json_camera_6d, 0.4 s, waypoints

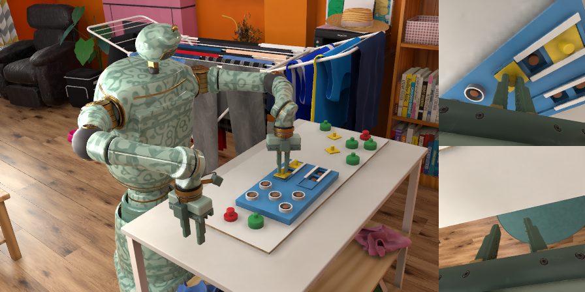R -66 230 1110, 6 90 43, 76 24 -61, 41. L 219 79 1492, 2 95 31, 100 -2 0, 12. Base. Camera 786, -6 -90 -43
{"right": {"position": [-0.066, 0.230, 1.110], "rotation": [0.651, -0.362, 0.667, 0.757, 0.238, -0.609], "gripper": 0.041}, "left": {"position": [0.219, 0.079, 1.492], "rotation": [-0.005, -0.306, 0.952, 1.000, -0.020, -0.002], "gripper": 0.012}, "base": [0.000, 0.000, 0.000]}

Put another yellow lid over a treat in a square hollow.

{"right": {"position": [-0.066, 0.230, 1.110], "rotation": [0.651, -0.362, 0.667, 0.757, 0.238, -0.609], "gripper": 0.041}, "left": {"position": [0.223, 0.082, 1.494], "rotation": [-0.003, -0.366, 0.931, 1.000, 0.003, 0.005], "gripper": 0.000}, "base": [0.000, 0.000, 0.000]}
